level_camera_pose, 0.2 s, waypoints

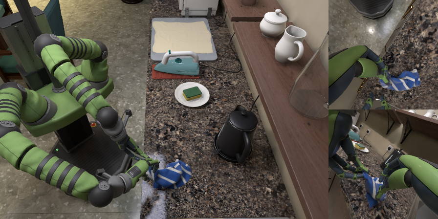R -55 876 422, 31 91 29, 67 -42 61, 30, tips 14 18 147, 23 64 144, 6 63 144. L -71 885 500, 77 51 -37, 47 -86 -22, 0, tips 15 -34 146, 24 -48 144, 6 -50 144. Camera 991, 1 76 65, 100 -1 0
R486719355531591529567458561030t500500500i500500500m500500500 L482721375577551463547414478000t500500500i500500500m500500500

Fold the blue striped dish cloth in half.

R486719355531591529567458562030m500499500 L485714377573561469557421477000t501494500i499504499m500503499
